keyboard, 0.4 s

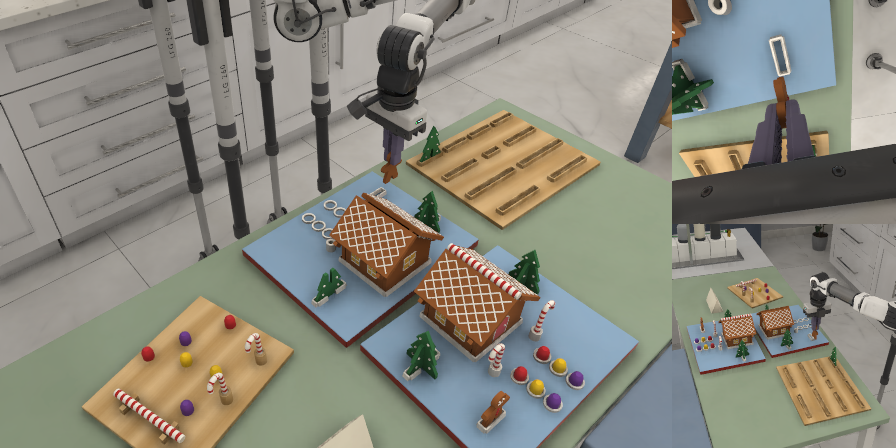R 108 677 914, 1 100 0, -67 0 74, 7. Base. Camera 781, 0 68 73, 100 0 0

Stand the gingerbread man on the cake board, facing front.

> a21 f10 s12 x7
